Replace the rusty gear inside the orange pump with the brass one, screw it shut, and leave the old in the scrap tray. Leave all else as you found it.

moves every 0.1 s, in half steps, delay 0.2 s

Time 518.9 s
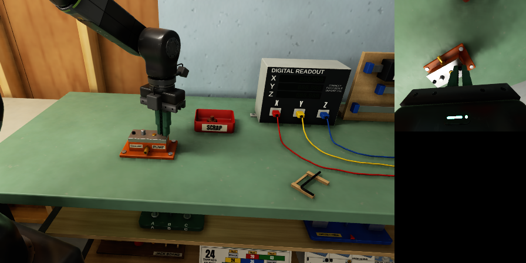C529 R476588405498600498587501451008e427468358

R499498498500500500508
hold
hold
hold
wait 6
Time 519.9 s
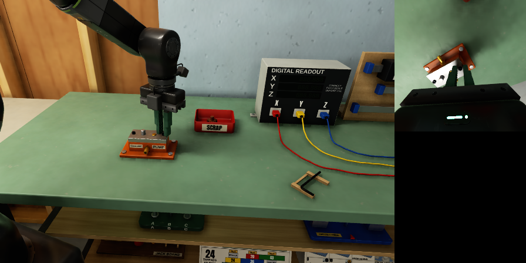C529 R476588405498600498588501452016e427468358

hold
R499500498500490500500
R499500498500458500500
R499498498500440500500
R499498498500460500500
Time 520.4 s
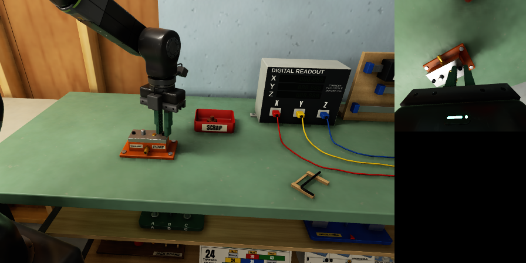C529 R476588405498600498591501458016e427468358

hold
R497500500
hold
hold
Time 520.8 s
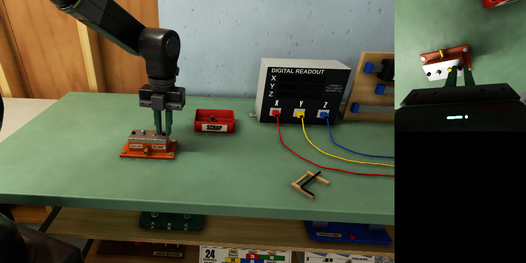C529 R476588405499600498598501481016e427468358

R498498497500500500484
hold
R499498498
hold
hold
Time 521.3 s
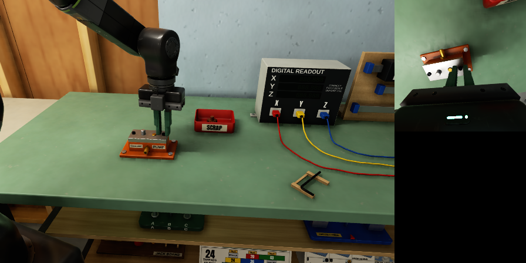C529 R476588405499600498598501481008e427468358

hold
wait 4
R499498498502500499500
hold
R499498498500500500500
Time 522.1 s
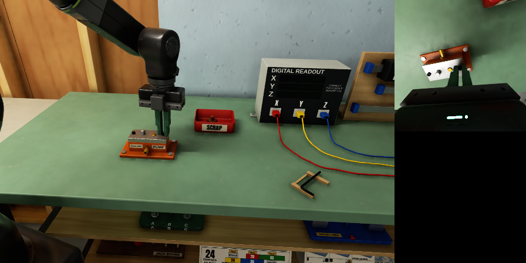C529 R476588405499600497598501481008e427468358

hold
hold
R499498498500502500500
R497498500500510500500
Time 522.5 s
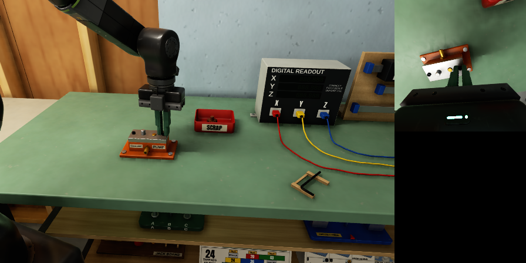C529 R476588405499600498598500480007e426468358

R497498500500518500500
R497498500501520502500
R499498498501520502500
R499500498500522500500
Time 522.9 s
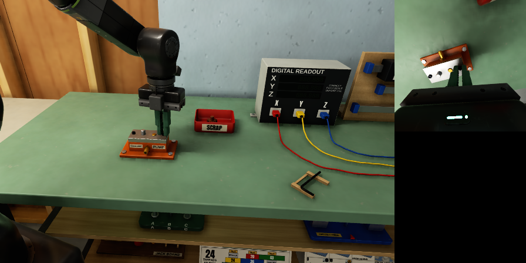C529 R476588405499600498596500471007e426468358

R499500498500522500500
R499500498500522500500
R499500498500522500500
R499498498500494500500
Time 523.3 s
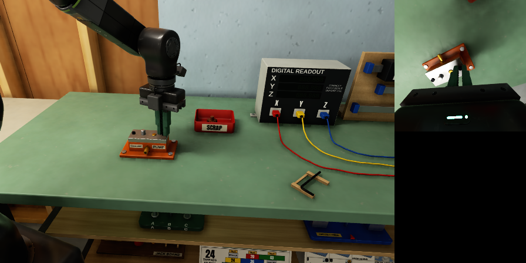C529 R476588405498600498590501457007e427468358

hold
hold
hold
hold
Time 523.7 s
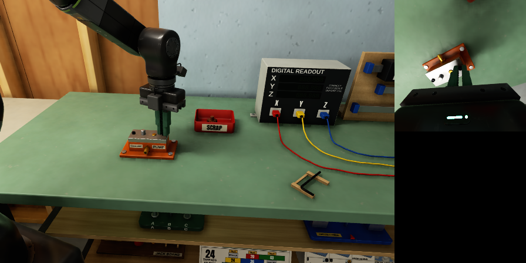C529 R476588405498600498590501457007e427468358

R499498498500500500514
R499498498500500500508
hold
hold
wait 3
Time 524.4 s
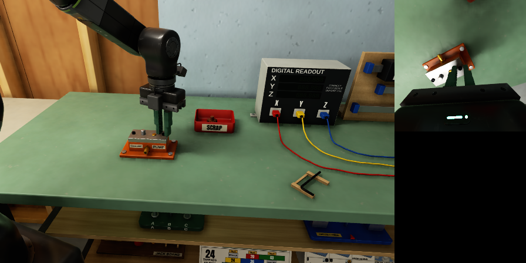C529 R476587405498600498590501457015e427468358

hold
R497494500
R497490500
R500484500
R503482498502502499494
R517484493500504497500
R535488487498506494500
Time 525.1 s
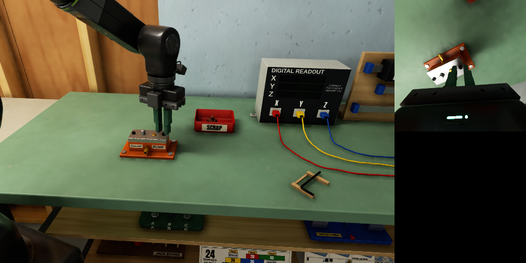C529 R476586405498600498590501457015e426467357

R556492482496510491500
R571494476495514486500
R579498473494514485500
R581502471492512486500
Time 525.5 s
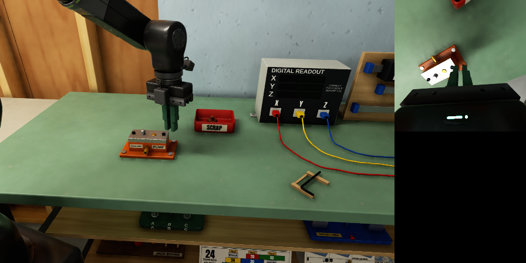C529 R484583402502600497588496453009e428467356

R581504471492510489500
R581504471492510489500
R581504471491510487500
R581502471489510488500
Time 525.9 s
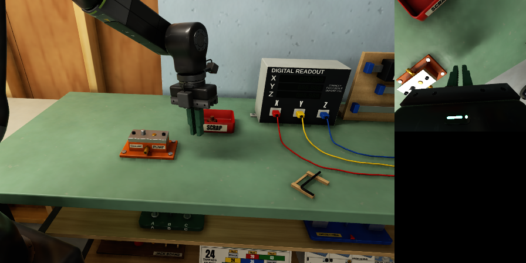C529 R502583396511599491582486445009e435470358

R581502471490510490500
R581506471492510489500
R578506471491510487500
R576504472491510487500
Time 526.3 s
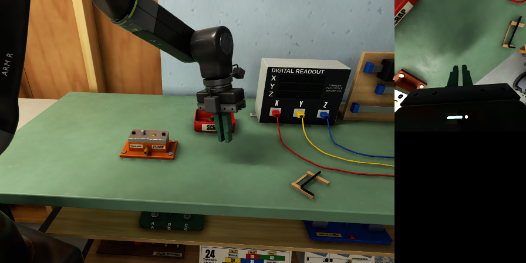C529 R520584390517597482576475440009e445475361

R577502474492510489500
R579502473492510489500
R579502473491510487500
R578502471491510487500
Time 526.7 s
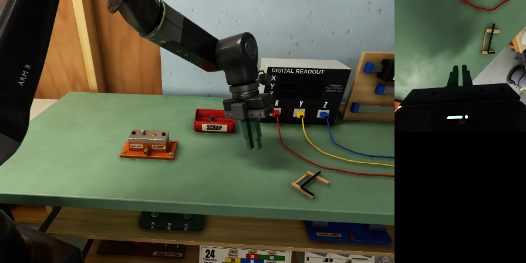C529 R537586384524594474569465437009e455482363

R576504472492510489500
R574512473492508489500
R564526473493506490500
R548536475495504494500
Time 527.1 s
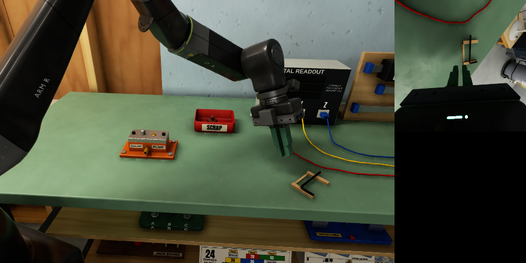C529 R555587378529590466561456434009e465490364

R529534479
R514528485500500497500
R503516490
R498504497
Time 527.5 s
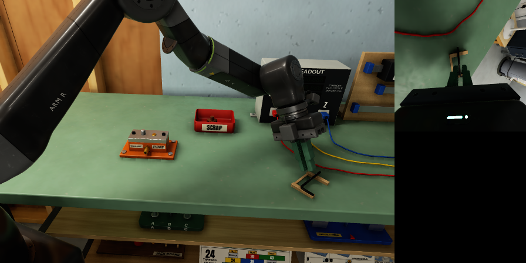C529 R567594373531587462556451434009e474498365

hold
hold
hold
hold
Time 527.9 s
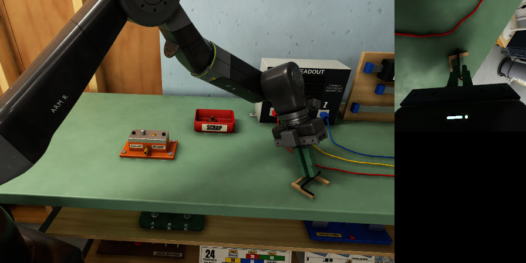C529 R567596372532587462556450434009e475499365

hold
R497500500
R496502498
R496504498
R498504497
R498506497
R498506497
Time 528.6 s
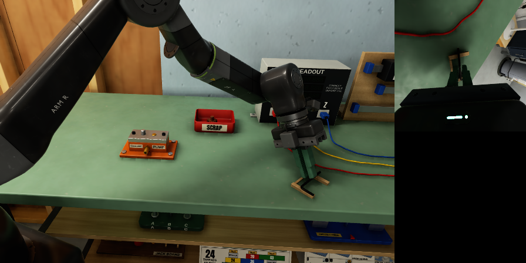C529 R567597372532587462556450434009e475499365

R499504496
R501504494
R502504496
R500502497
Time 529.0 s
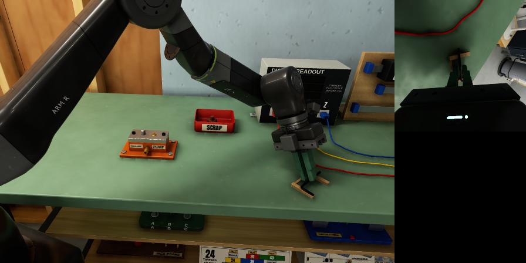C529 R567599371532587462556450434009e475500365

R499500498
hold
hold
R497500500500500500491
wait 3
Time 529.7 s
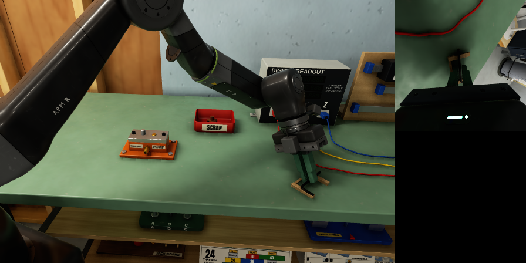C529 R568600371532587462556450434009e476501365

hold
hold
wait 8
R496484498
R494466499
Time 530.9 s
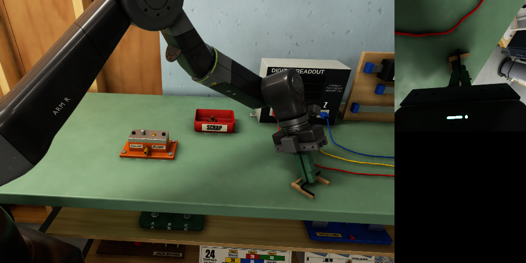C529 R568600371532587462556450434004e476501365

R481452504504502502500
R465450510507502507500
R453454517511502509500
R444460521514504512500
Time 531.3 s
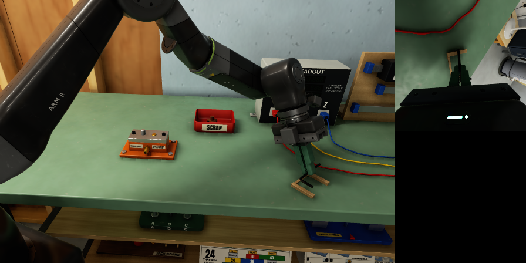C529 R565592372531588463556452432004e473497364

R437464526515504514500
R434466528518504514500
R431466528518504514500
R433466526518504514500
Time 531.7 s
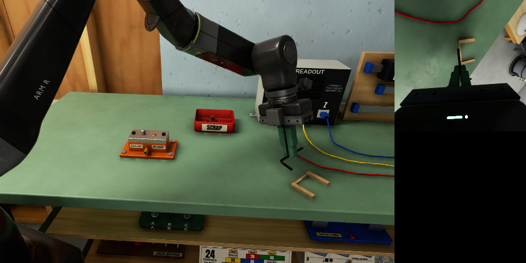C529 R553584377522594473558465427004e466489362

R434470528518502514500
R434478528519502516500
R435484532520502518500
R434490535522504516500
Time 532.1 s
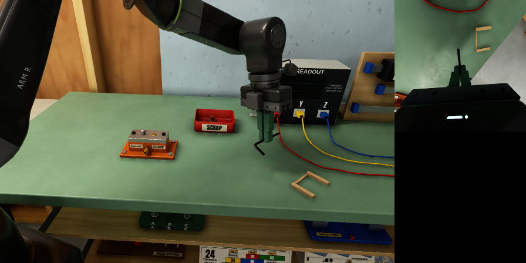C529 R539578383511598485559481422004e457481359

R434494538522504516500
R434496542523502518500
R433502544524502520500
R432502542525502517500
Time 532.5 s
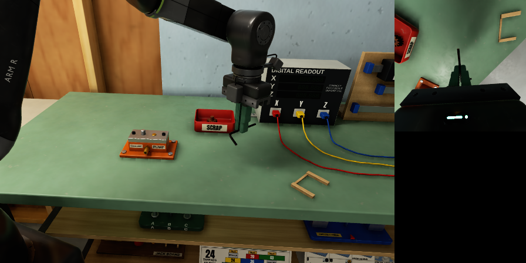C529 R525576392499600501559502419004e451476356

R432500542525502517500
R432500542525502517500
R433500541525502517500
R436502541526502518500
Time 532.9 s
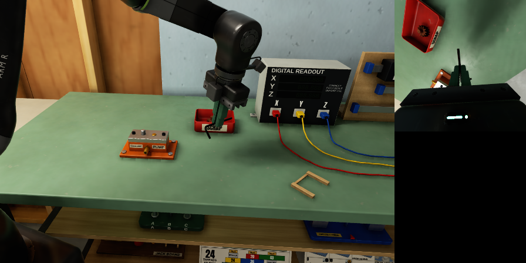C529 R510577402486597519556524421004e447474355

R437500543526502518500
R442498542523502518500
R452496532517502513500
R468498521511500509500
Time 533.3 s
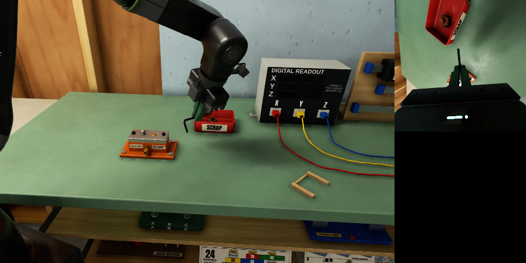C529 R497577411475589537550545426004e444472353

R483498507
R494500499503500500500
hold
R499498498
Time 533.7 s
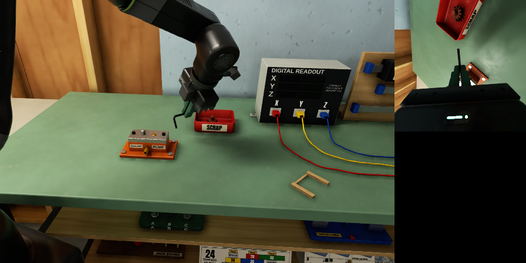C529 R491577416470585543547553429004e443472353

R499498498500500500500
R494498499502496503500
R490500500505490506500
R487500499510486510500
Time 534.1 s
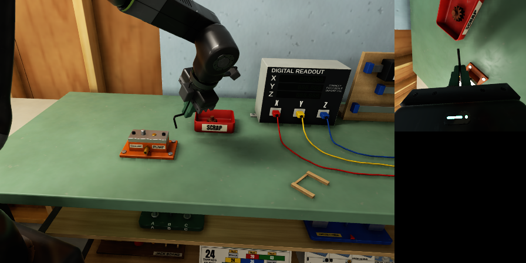C529 R491577415470584544547554430004e443471353

R483498500512482513500
R483498500513478515500
R482500498513478515500
R482500498513480515500
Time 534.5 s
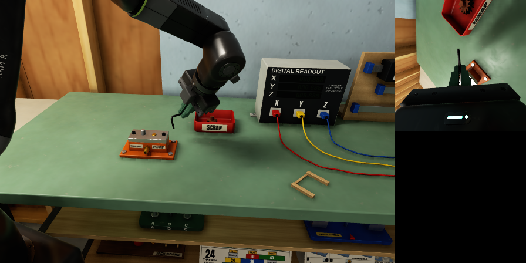C529 R488577416457578546550562440004e446473354

R482498498512480513500
R482498498512478513500
R483498497513478515500
R483498497513480515500
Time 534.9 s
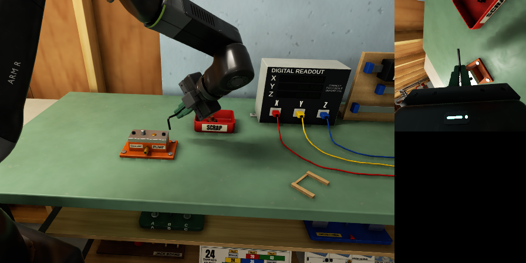C529 R485578416442568545551573455004e452477356

R482498496512480513500
R480500497511478515500
R483504497511480515500
R486506498508484511500
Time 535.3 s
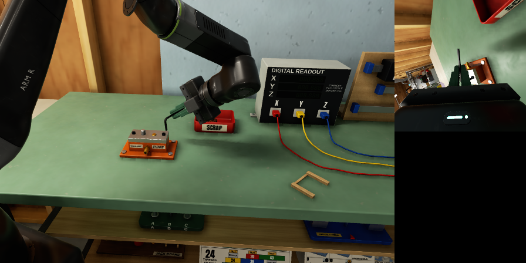C529 R482578415429557540549582470004e458482359

R489504498505490506500
hold
hold
hold
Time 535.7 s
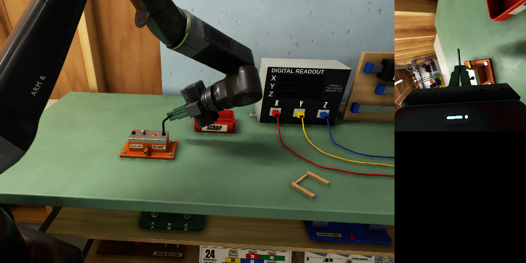C529 R480579415421550535545587480004e462487363

hold
R497500500
R497502500
R494502499
hold
R496500498
R499500498
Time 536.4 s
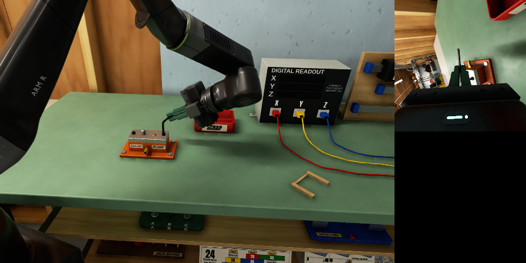C529 R479579415421550535545587479004e463487363

hold
R499500498500498500500
hold
hold
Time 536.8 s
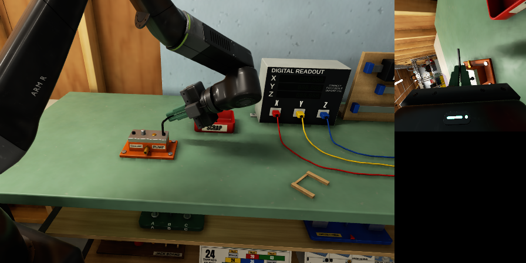C529 R479579415421550535545587479004e463487363

hold
hold
R497500500
hold
R499502498
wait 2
R497500500
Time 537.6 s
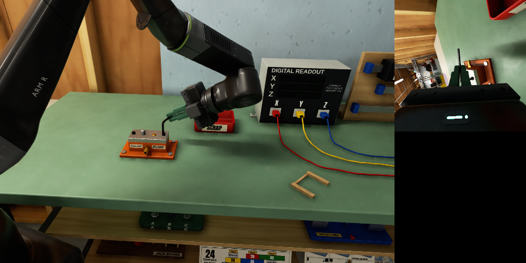C529 R479579415420549534545587479004e463488363

hold
R497502500
hold
hold
hold
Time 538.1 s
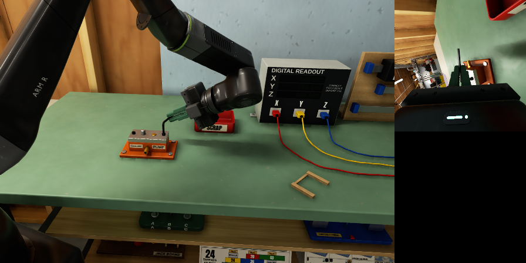C529 R480580415420550534545587480004e463488363

hold
hold
R497500500
R497502500
R497504500
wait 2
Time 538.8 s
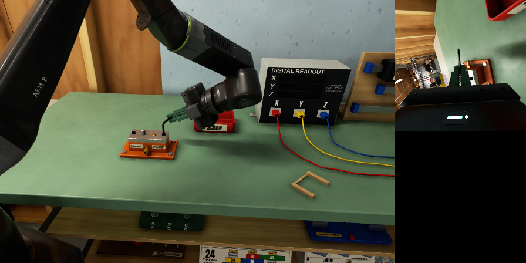C529 R479580415420550534545587480004e463488364

hold
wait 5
R499502498502504499500
R499502498502508499500
R500502497500510497500
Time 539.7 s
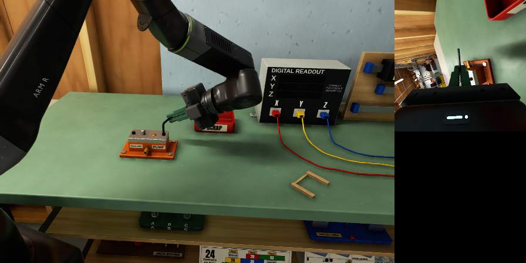C529 R479580415420549534545587479004e464488364

R500502497500510497500
hold
hold
hold
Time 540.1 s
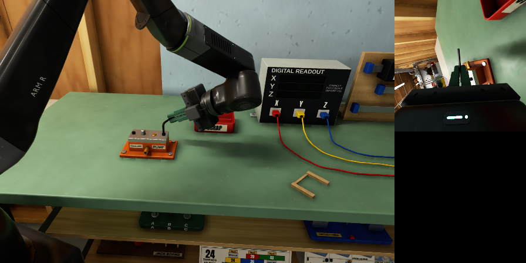C529 R480580415423549540543587477004e463487362

R499504498500504497500
R500504497500508497500
R500504497502510499500
R500504497500510497500
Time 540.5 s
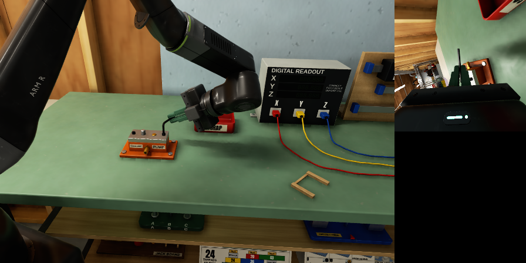C529 R480580415424549541543587476004e463487361

R500502497499506498500
hold
hold
R499502496499504498500
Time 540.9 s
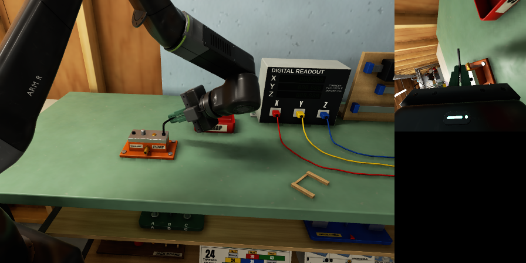C529 R481581415426549545541587474004e463486360

R499502496499508498500
R502502496499510498500
R502502496499510498500
hold
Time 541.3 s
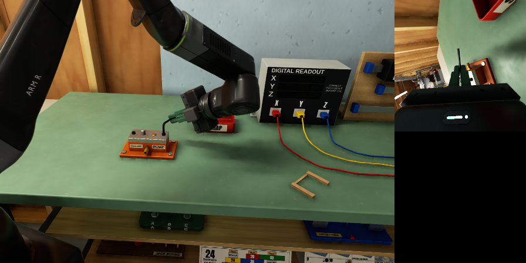C529 R481580415427549548541587473004e463485359

hold
hold
R502502496499506498500
R501502494499510498500
R501502494499512498500
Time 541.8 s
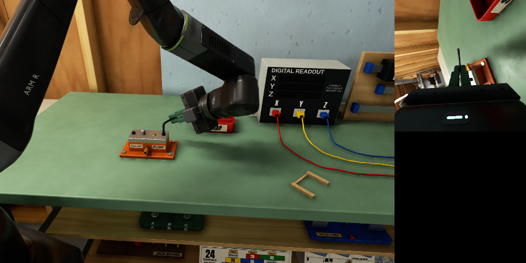C529 R481580415429549550540587472004e462484358

R501502494497510500500
R499502496497506500500
hold
hold
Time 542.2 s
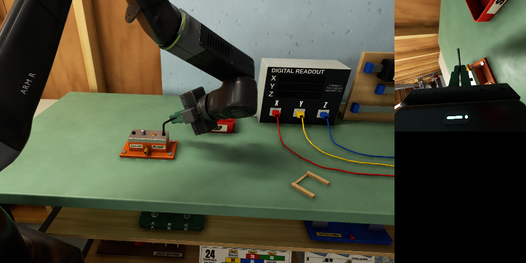C529 R482580414432549555538587469004e462483356

R499502496
R501502494497504500500
R501502494497506500500
R501502494
hold
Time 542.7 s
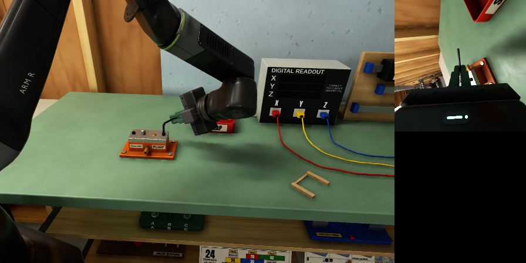C529 R482580414434549556537587468004e461483356

hold
R501502494499504498500
R503502493
R503502493497504500500
R504502492497504500500
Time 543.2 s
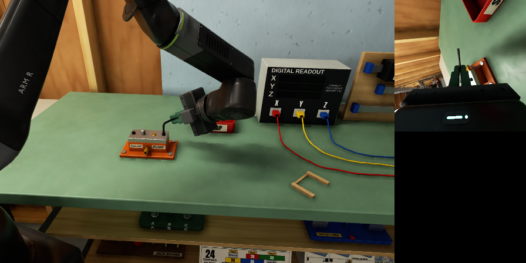C529 R482580414435549558537587468004e461482355

hold
hold
R503502490497504500500
R505502489497508500500
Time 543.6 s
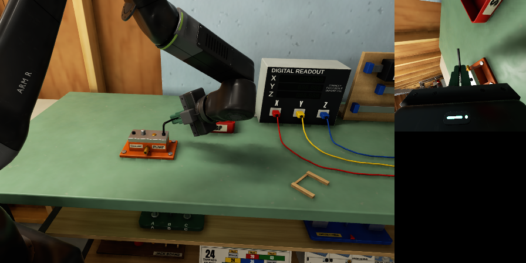C529 R482580414436549559536587467004e461482355

R505502489497510500500
R505502489497508500500
R503502490497504500500
hold
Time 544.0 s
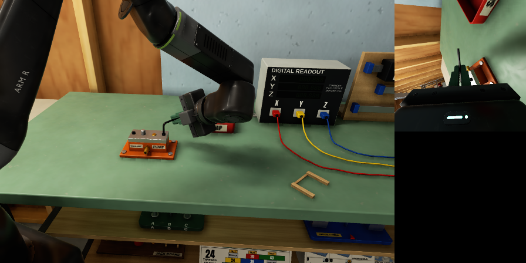C529 R483580413439548563534588466004e461481353

hold
R503502490497504500500
R505502489497508500500
R505502489497510500500
R505502489497508500500
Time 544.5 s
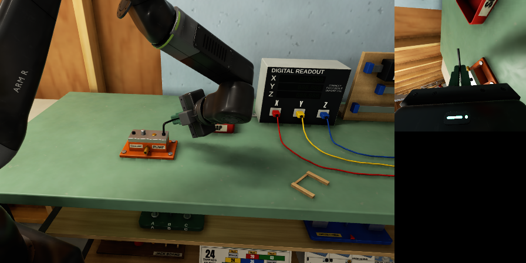C529 R483580413441548565533588465004e460481353

R504502492497506500500
hold
hold
R503500490497504500500
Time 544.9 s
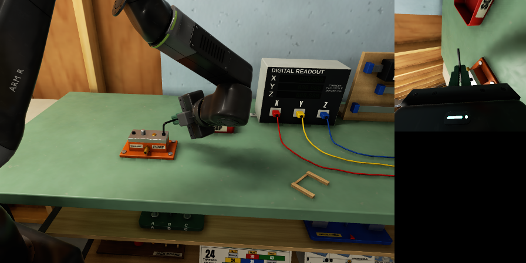C529 R484580413444548568531588463004e459480351

R505500489497508500500
R505500489497510500500
R505500489497510500500
hold
